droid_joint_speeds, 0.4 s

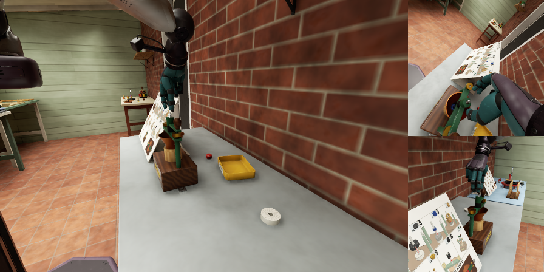R joints 85 75 65 83 -31 64 -94, 439 -279 260, 0 -1 -100, 37 93 0, 45, tips 15 17 124, 24 76 125, 6 77 125, -10 41 66, -21 39 59. Torso joints 918. Base. Camera 93 -791 348, 67 68 -31, 71 -71 -2

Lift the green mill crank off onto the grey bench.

[-0.01, 0.02, -0.02, -0.02, -0.01, 0.01, -0.02, 0.53, 0.000, 0.000, 0.000, 0.000, 0.000, 0.000, 0.000, 0.000, 0.000, 0.000, 0.000, 0.000, 0.000, 0.000, 0.000, 0.000, 0.000, 0.000, 0.000]
